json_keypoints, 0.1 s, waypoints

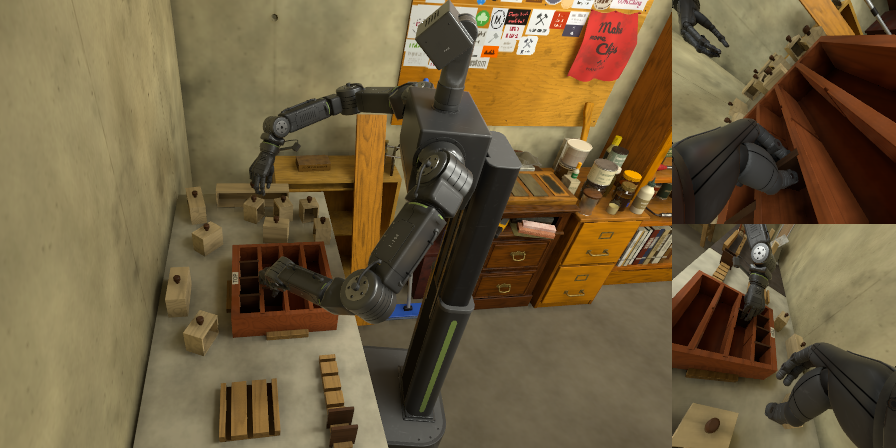R 526 -163 230, 0 0 -100, 36 93 1, 30, tips 13 18 105, 20 61 105, 5 61 105, -8 34 55, -18 33 50. L 458 128 67, 10 -3 -100, -32 94 -6, 4, tips 12 -28 105, 20 -43 106, 5 -46 105, -9 -36 47, -18 -35 43. Base. Camera 338 1079 1068, -3 -79 -61, -100 -2 9
{"right": {"points": [525.4, -163.5, 350.4, 517.0, -186.5, 230.3, 535.0, -139.6, 230.5], "thumb": [12.6, 17.8, 104.8], "index": [19.7, 60.6, 105.1], "middle": [5.3, 60.8, 105.3], "ring": [-8.2, 33.8, 55.4], "little": [-18.0, 33.0, 50.0]}, "left": {"points": [446.7, 131.1, 186.3, 454.4, 138.9, 66.2, 462.0, 116.5, 67.6], "thumb": [11.7, -28.4, 104.7], "index": [20.2, -43.2, 105.9], "middle": [4.9, -46.3, 105.3], "ring": [-8.6, -36.3, 47.2], "little": [-18.5, -35.4, 42.7]}, "base": [0.0, 0.0, 0.000]}

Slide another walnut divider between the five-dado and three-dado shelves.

{"right": {"points": [525.6, -163.5, 350.3, 517.1, -186.5, 230.2, 535.1, -139.5, 230.4], "thumb": [12.7, 17.1, 104.5], "middle": [6.1, 60.6, 105.3], "ring": [-8.3, 33.8, 54.6], "little": [-17.8, 33.0, 50.1]}, "left": {"points": [446.7, 131.2, 184.5, 454.7, 137.3, 64.5, 461.2, 118.4, 65.6], "thumb": [12.2, -29.5, 104.2], "index": [20.2, -43.3, 105.9], "ring": [-8.7, -36.5, 47.1], "little": [-18.2, -35.4, 42.8]}, "base": [-0.4, -0.3, 0.001]}
